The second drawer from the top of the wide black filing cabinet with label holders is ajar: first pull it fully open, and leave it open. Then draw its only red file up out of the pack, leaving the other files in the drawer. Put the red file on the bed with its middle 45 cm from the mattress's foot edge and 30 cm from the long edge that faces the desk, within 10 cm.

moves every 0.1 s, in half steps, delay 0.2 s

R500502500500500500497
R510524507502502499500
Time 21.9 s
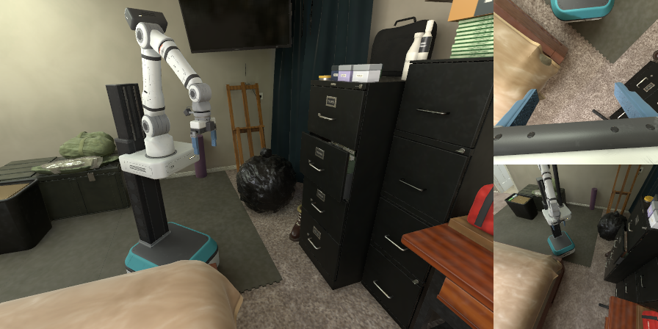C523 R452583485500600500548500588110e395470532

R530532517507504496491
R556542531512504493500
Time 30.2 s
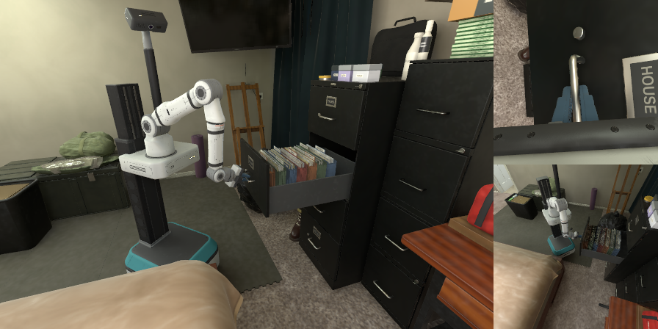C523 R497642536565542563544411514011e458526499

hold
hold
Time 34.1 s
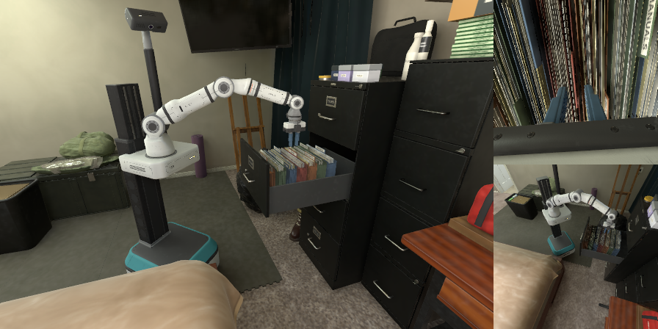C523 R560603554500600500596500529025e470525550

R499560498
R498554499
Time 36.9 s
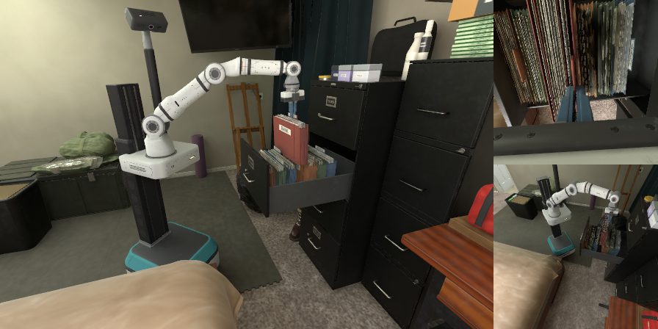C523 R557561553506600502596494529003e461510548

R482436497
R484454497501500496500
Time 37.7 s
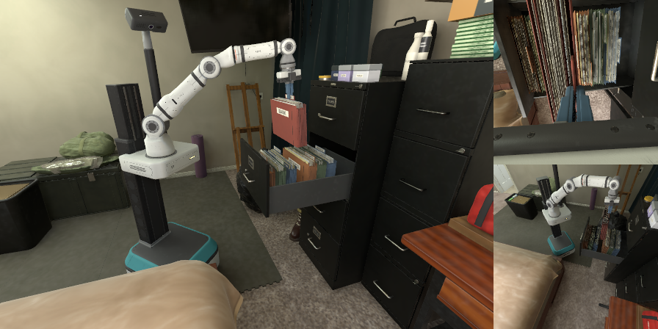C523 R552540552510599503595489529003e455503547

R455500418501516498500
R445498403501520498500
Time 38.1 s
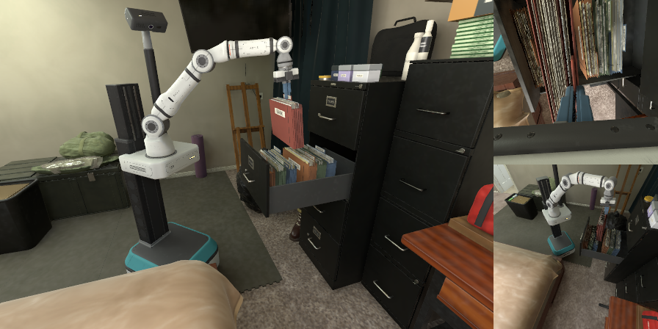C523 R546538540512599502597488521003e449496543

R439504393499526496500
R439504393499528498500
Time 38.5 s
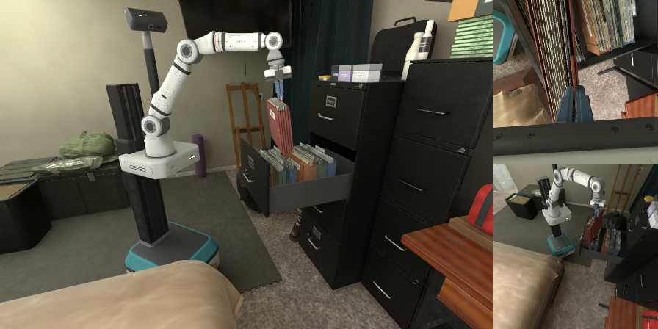C523 R535536518515599500599485503003e436486535

R438512397499532496500
R436514396499532496500
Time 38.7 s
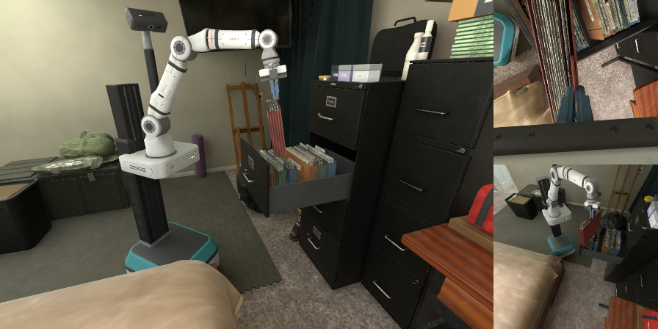C523 R529535507516599499598484492003e431483532

R436516396499532498500
R436518396499532498500
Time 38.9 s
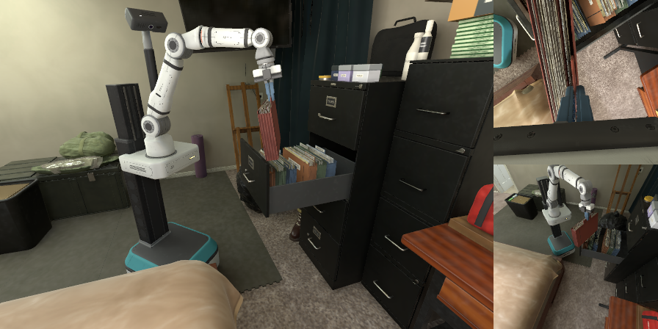C523 R522535496517598497597482481003e426481530

R436522398499534498500
R436522398497534497500
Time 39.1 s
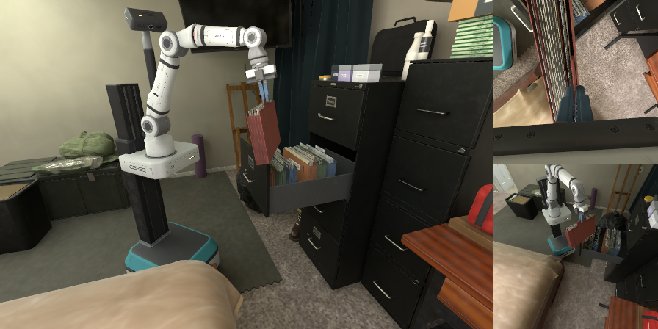C523 R516535486517598495594482470003e421479527

R435524400497532497500
R436526398497530495500
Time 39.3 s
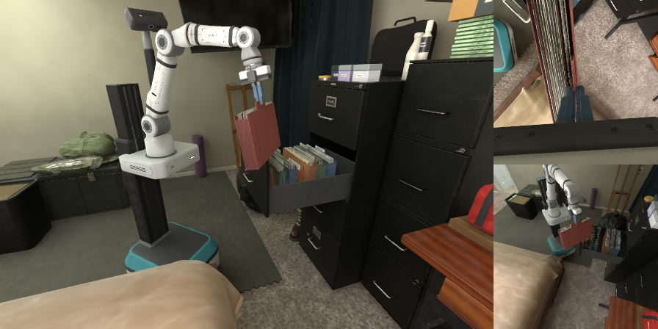C523 R509536475518598492589480459003e418478525

R434528398497530495500
R434530398497528497500
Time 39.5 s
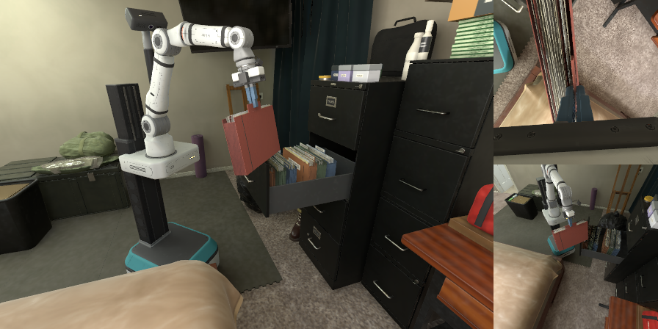C523 R503537464518598489584479450003e415477522

R436534398497526497500
R436536398497524497500
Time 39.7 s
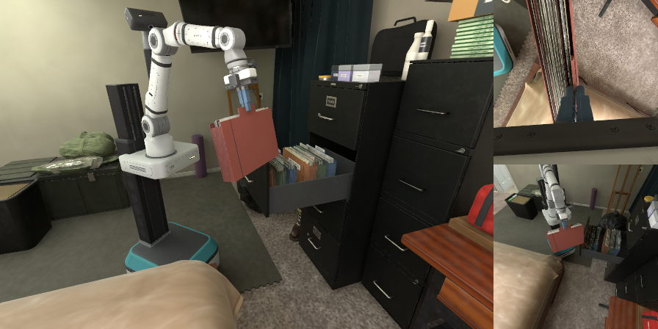C523 R498538456519597487579477443003e413477520

R436536398497524497500
R435538400497522497500
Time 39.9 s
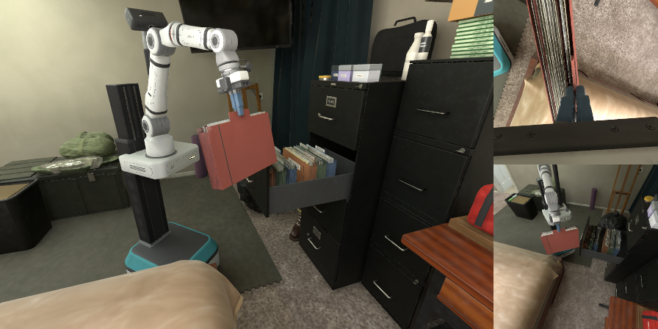C523 R492540446518597484573476436003e411477517

R437540401495522496500
R435540400495520496500
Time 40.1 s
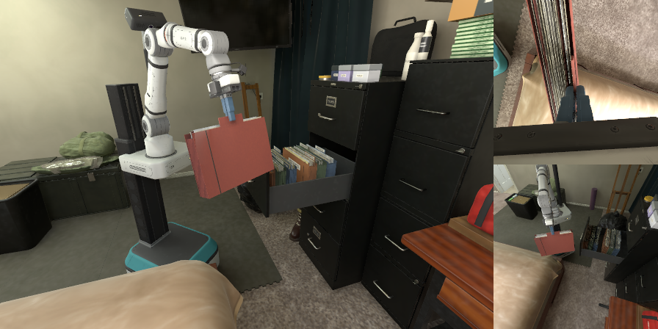C523 R483543433518597481565474429003e410478513

R437540401495520496500
R437544401495520496500
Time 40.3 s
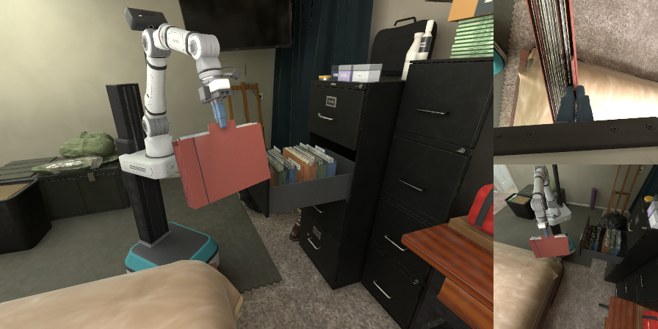C523 R477546422518596478559472425003e409480509

R437548401493518496500
R437550403492518498500
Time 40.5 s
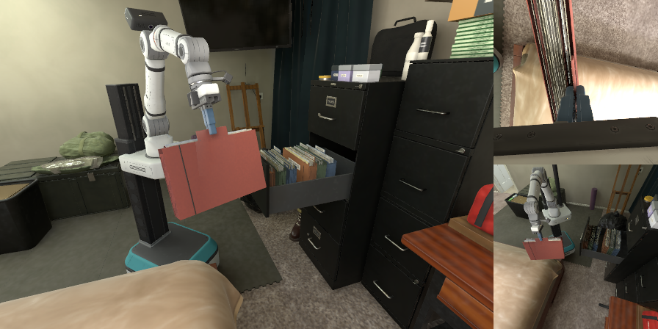C523 R471548412517595475554470421003e408481504

R438552405492518498500
R440556404493516496500
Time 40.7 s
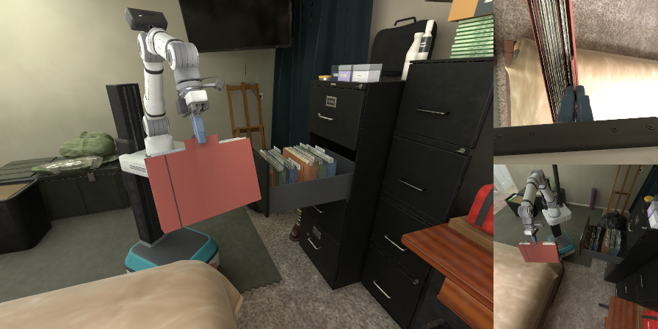C523 R464552402517595472548467419003e408484499

R440558404493514496500
R438558405492514498500
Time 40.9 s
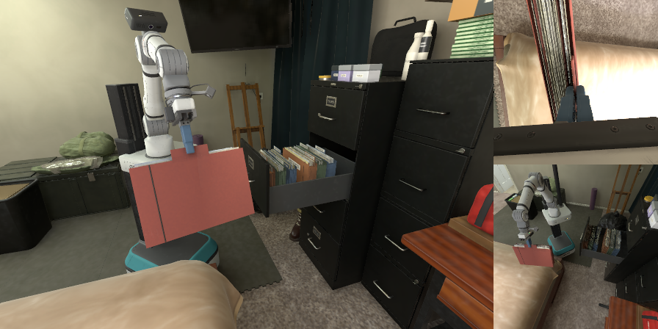C523 R458556392515594469542465416003e407487493

R440560406490514497500
R443564409491514495500
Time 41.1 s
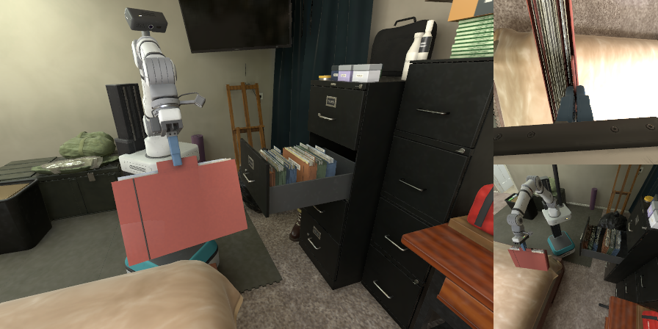C523 R453559384516593467539463415003e406491487

R445568409489514495500
R446570412488512497500
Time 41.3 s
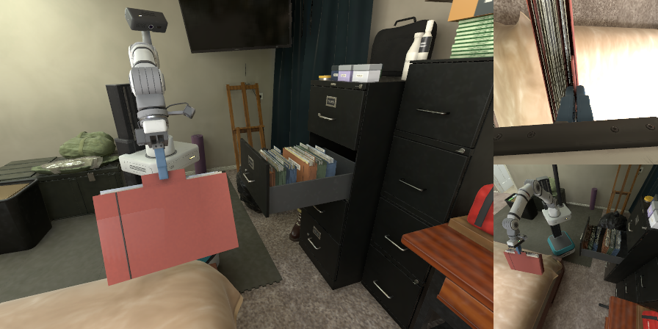C523 R446565372514592463533460415003e405495481

R448574412487512496500
R448578412485510496500
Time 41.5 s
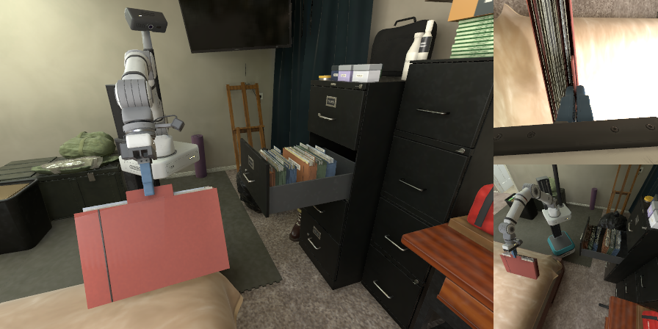C523 R440571362514590459528457414003e403500475

R449586417483510495500
R451590423480510496500
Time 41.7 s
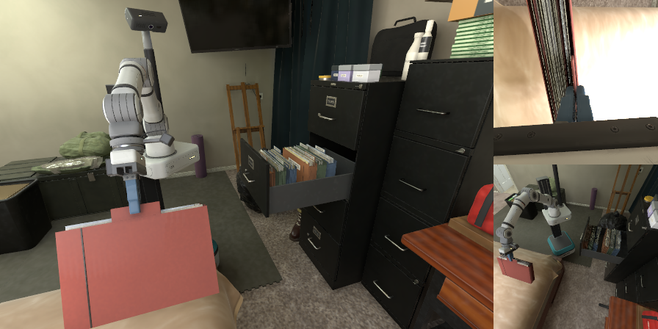C523 R434577353513588454524453415003e402506469

R455596433476508495500
R458600444473506494500
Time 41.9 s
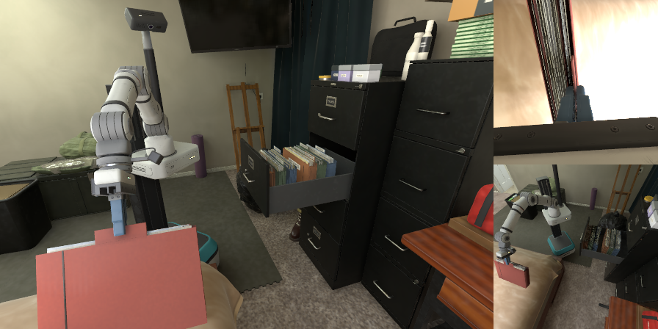C523 R429584345513585449520447417003e400513464

R462604464469506493500
R468602487464504494500
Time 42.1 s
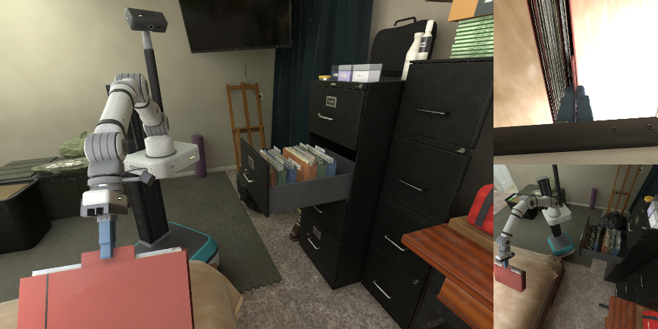C523 R424593338513580441517440422003e399519460

R479594515460502493500
R488580536460500493500
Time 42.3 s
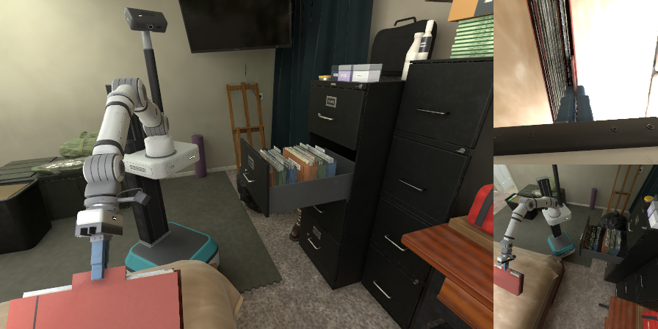C523 R420602334513572432514431429003e397522457

R492572548460500493500
R492572550462500493500
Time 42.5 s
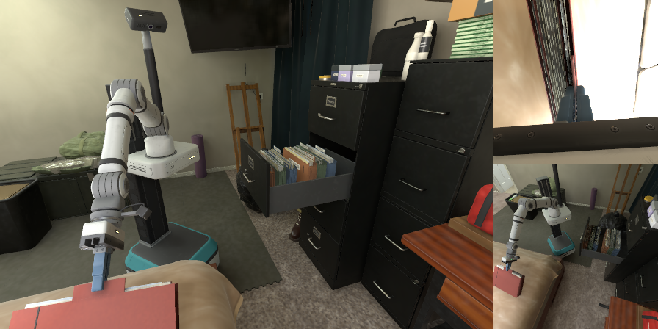C523 R418610336515562423511421439003e396523457

R493576546462500493500
R494578542462500493500
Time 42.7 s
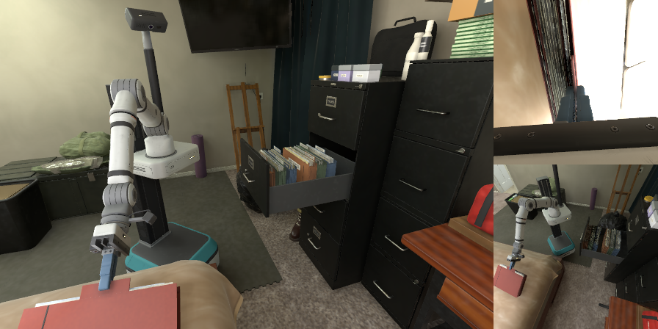C523 R417616341516550415509413451003e396523457

R495578538464500494500
R495576532469500493500
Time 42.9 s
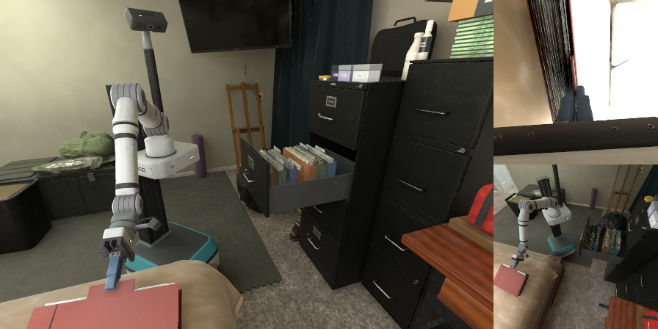C523 R417622346517537409507407463003e396526455

R496564522474500495500
R497548516484500497500
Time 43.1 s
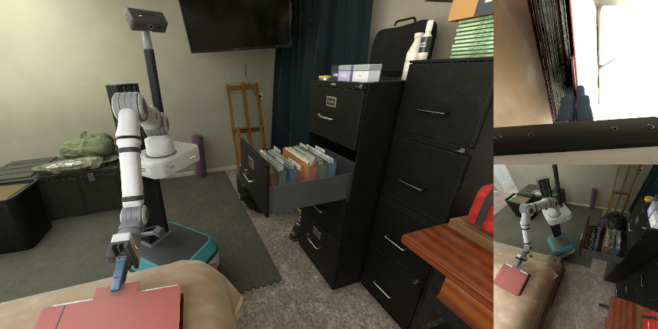C523 R416628349518525405505403476003e397533452

R498532508494500498500
hold
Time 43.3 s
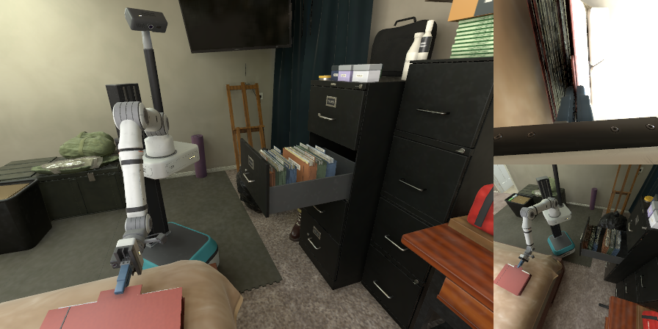C523 R416632351518516403503401484003e397541450

hold
hold
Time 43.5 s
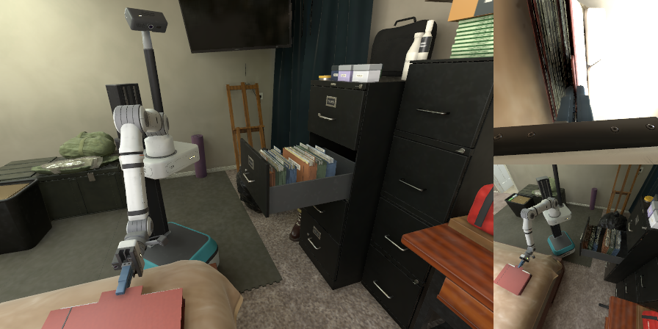C523 R415634352518514403502401486003e397544449

R499518502500500500540
R499518502500500500540
R499516504500500500540
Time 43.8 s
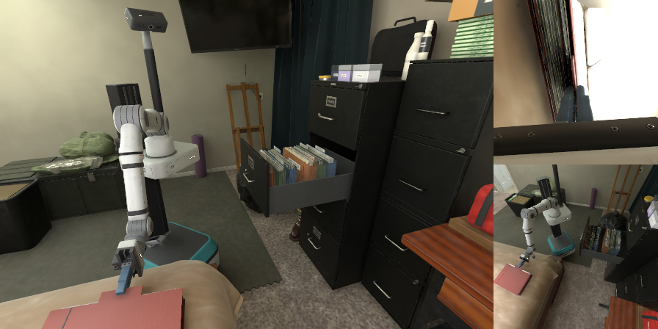C523 R415634352518514403502401486003e397544449

R501514504500500500540
R501514504500500500540
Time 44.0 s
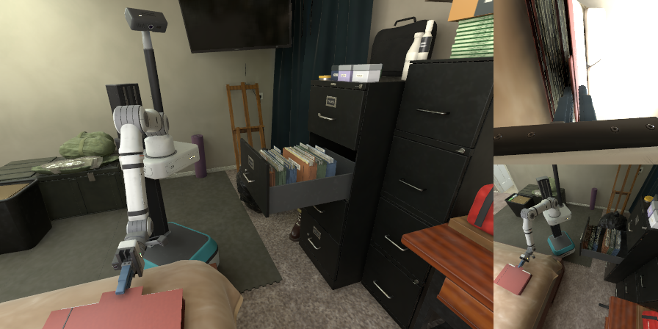C523 R415634352518514403502401486013e397544449

R499516504500500500540
R499516504500500500540
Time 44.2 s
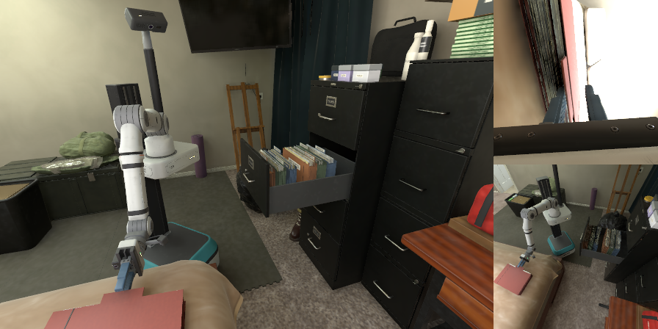C523 R415634352518514403502401486031e397544449

R499516504500500500535
R499516504
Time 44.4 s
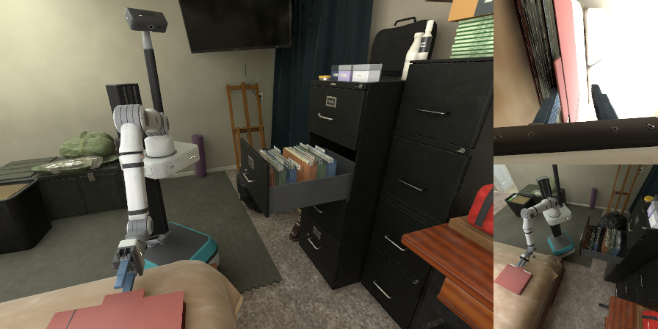C523 R415633353518514403502401486049e397543449

R500516508
R495514526
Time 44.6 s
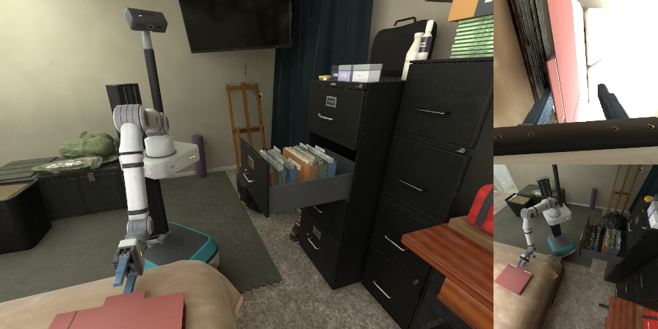C523 R415633353518514403502401486062e397543449

R493508546
R489488559
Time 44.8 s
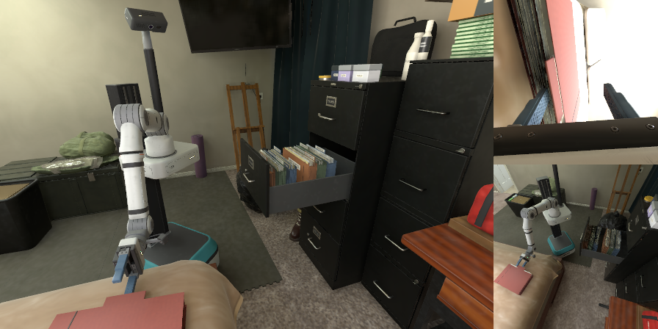C523 R415633354518514403502401486079e397543449

R489466559
R490446549
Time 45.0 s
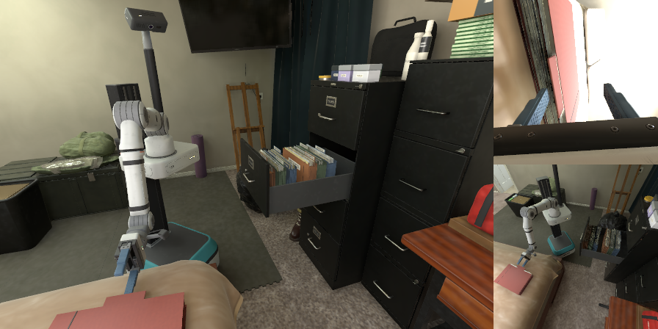C523 R414632360518514403502401486079e397540450

R492438535
R496446522
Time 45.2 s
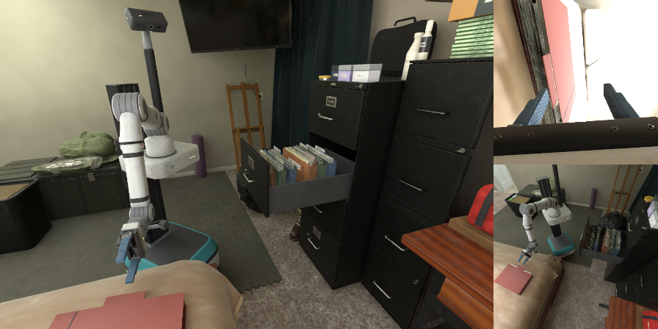C523 R413626366518514403502401486079e397534452

R497464516
R500488508
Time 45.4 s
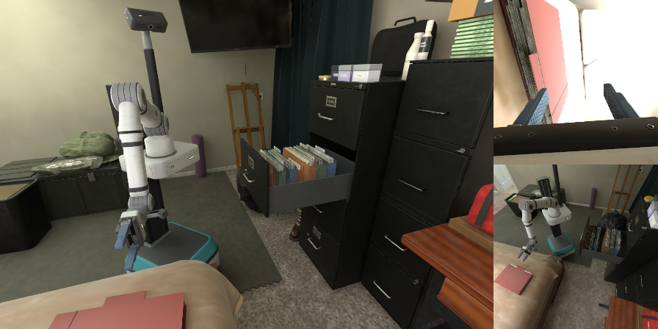C523 R412618369518514403502401486079e396526455

R499506502
hold
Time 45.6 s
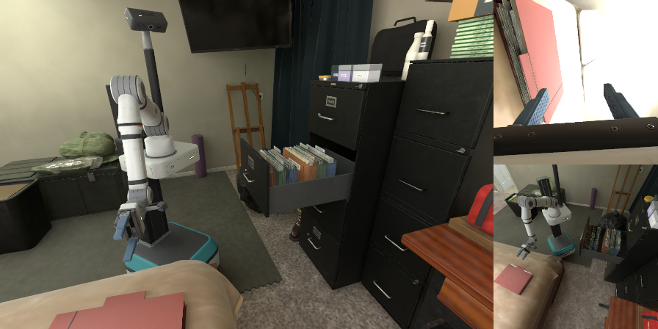C523 R412613370518514403502401486079e396520458

hold
hold
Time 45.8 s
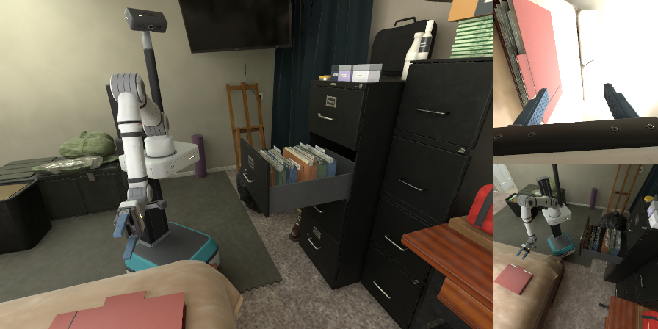C523 R412612370518514403502401486079e396519459

hold
hold
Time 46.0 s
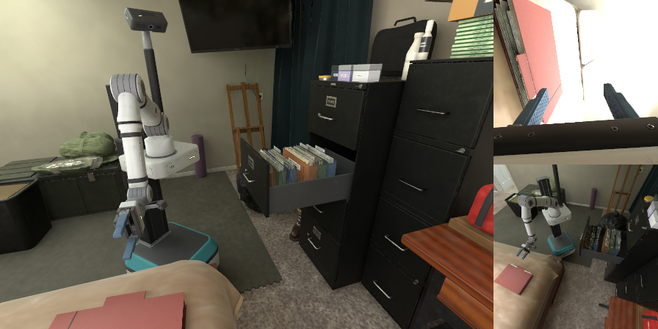C523 R412612370518514403502401486079e395519459

hold
hold
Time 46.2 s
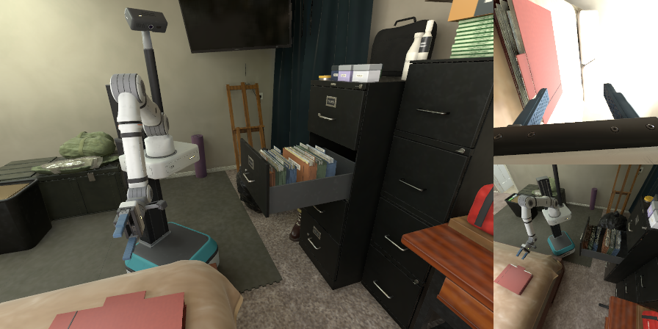C523 R412612370518514403502401486079e395519459

hold
hold
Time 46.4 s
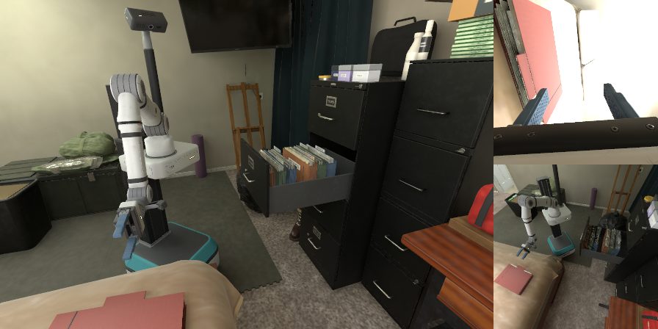C523 R412612370518514403502401486079e396519459

done
